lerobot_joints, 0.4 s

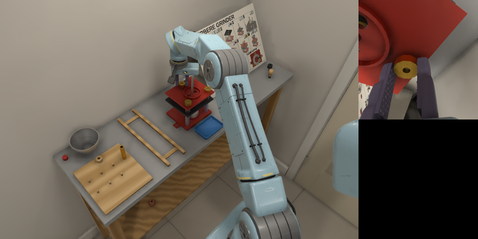R joints 30 54 11 61 -32 78 6, 661 -276 952, 0 0 -100, 73 69 0, 27. Torso joints 523. Base. Camera 19 331 1705, 49 -46 -74, -69 -73 0
{"j1.pos": 29.7, "j2.pos": 54.3, "j3.pos": 11.1, "j4.pos": 60.6, "j5.pos": -31.8, "j6.pos": 77.9, "j7.pos": 5.6, "grip.pos": 37, "t1.pos": 523.3, "forward.pos": 0.0, "left.pos": 0.0, "turn_left.pos": 0.0}

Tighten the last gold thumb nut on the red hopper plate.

{"j1.pos": 28.6, "j2.pos": 54.7, "j3.pos": 8.4, "j4.pos": 59.3, "j5.pos": -29.6, "j6.pos": 78.5, "j7.pos": 15.4, "grip.pos": 0, "t1.pos": 523.4, "forward.pos": -0.1, "left.pos": 0.0, "turn_left.pos": 0.0}
